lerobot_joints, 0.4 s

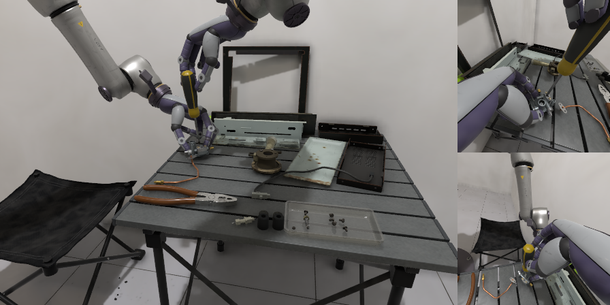R joints 1 85 48 -152 -63 84, 574 25 189, -29 13 -95, 8 99 11, 16, tips 15 35 137, 24 74 138, 5 62 138, -11 29 82. L joints 17 95 62 -112 -35 83, 602 62 23, -30 -55 -78, -88 48 0, 30, tips 17 -29 136, 24 -73 137, 5 -79 137, -11 -28 70. Camera 145 -487 320, 66 63 -40, 69 -72 -1
{"right_j1.pos": 1.1, "right_j2.pos": 85.0, "right_j3.pos": 47.8, "right_j4.pos": -152.1, "right_j5.pos": -62.7, "right_j6.pos": 84.1, "right_grip.pos": 16, "right_thumb_x.pos": 15.2, "right_thumb_y.pos": 35.0, "right_thumb_z.pos": 136.6, "right_index_x.pos": 24.5, "right_index_y.pos": 73.5, "right_index_z.pos": 138.0, "right_middle_x.pos": 5.5, "right_middle_y.pos": 62.4, "right_middle_z.pos": 137.8, "right_ring_x.pos": -10.9, "right_ring_y.pos": 29.4, "right_ring_z.pos": 82.3, "left_j1.pos": 17.0, "left_j2.pos": 94.6, "left_j3.pos": 61.6, "left_j4.pos": -111.5, "left_j5.pos": -34.8, "left_j6.pos": 82.9, "left_grip.pos": 29, "left_thumb_x.pos": 17.1, "left_thumb_y.pos": -29.2, "left_thumb_z.pos": 136.2, "left_index_x.pos": 24.5, "left_index_y.pos": -73.4, "left_index_z.pos": 136.6, "left_middle_x.pos": 5.5, "left_middle_y.pos": -78.6, "left_middle_z.pos": 137.1, "left_ring_x.pos": -11.0, "left_ring_y.pos": -28.0, "left_ring_z.pos": 70.4}

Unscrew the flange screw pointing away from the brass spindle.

{"right_j1.pos": 1.7, "right_j2.pos": 72.9, "right_j3.pos": 81.3, "right_j4.pos": -124.0, "right_j5.pos": -35.8, "right_j6.pos": 68.8, "right_grip.pos": 0, "right_thumb_x.pos": 15.1, "right_thumb_y.pos": 37.6, "right_thumb_z.pos": 135.4, "right_index_x.pos": 24.5, "right_index_y.pos": 69.8, "right_index_z.pos": 136.9, "right_middle_x.pos": 5.5, "right_middle_y.pos": 59.8, "right_middle_z.pos": 136.1, "right_ring_x.pos": -10.9, "right_ring_y.pos": 29.0, "right_ring_z.pos": 77.7, "left_j1.pos": 17.1, "left_j2.pos": 95.2, "left_j3.pos": 61.3, "left_j4.pos": -111.4, "left_j5.pos": -34.6, "left_j6.pos": 82.6, "left_grip.pos": 14, "left_thumb_x.pos": 12.4, "left_thumb_y.pos": -51.2, "left_thumb_z.pos": 129.2, "left_index_x.pos": 25.5, "left_index_y.pos": -69.4, "left_index_z.pos": 135.7, "left_middle_x.pos": 5.5, "left_middle_y.pos": -59.8, "left_middle_z.pos": 129.4, "left_ring_x.pos": -11.0, "left_ring_y.pos": -28.5, "left_ring_z.pos": 70.6}
